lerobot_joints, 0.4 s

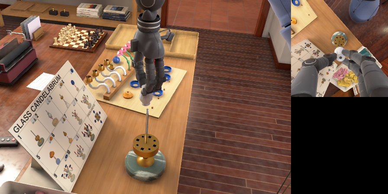R joints -14 136 24 118 -67 39 49, 610 -423 361, 2 1 -100, -5 100 1, 12, tips 0 -18 176, 15 16 177, -15 17 179. Torso joints 580. Base. Camera 961 223 861, -38 -71 -59, -89 46 3
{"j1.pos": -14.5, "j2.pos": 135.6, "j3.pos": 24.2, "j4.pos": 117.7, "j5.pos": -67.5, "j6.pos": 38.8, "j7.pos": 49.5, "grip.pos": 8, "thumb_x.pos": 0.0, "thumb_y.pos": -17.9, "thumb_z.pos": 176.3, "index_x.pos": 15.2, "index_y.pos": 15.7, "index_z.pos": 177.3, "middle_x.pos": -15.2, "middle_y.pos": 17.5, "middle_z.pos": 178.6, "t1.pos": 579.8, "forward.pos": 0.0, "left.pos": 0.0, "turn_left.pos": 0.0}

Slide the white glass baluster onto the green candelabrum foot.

{"j1.pos": -13.5, "j2.pos": 132.4, "j3.pos": 23.6, "j4.pos": 120.4, "j5.pos": -66.2, "j6.pos": 36.0, "j7.pos": 51.0, "grip.pos": 0, "thumb_x.pos": 0.0, "thumb_y.pos": -8.4, "thumb_z.pos": 172.6, "index_x.pos": 15.2, "index_y.pos": 9.9, "index_z.pos": 175.3, "middle_x.pos": -15.2, "middle_y.pos": 7.5, "middle_z.pos": 175.3, "t1.pos": 579.9, "forward.pos": 0.1, "left.pos": 0.1, "turn_left.pos": 0.0}
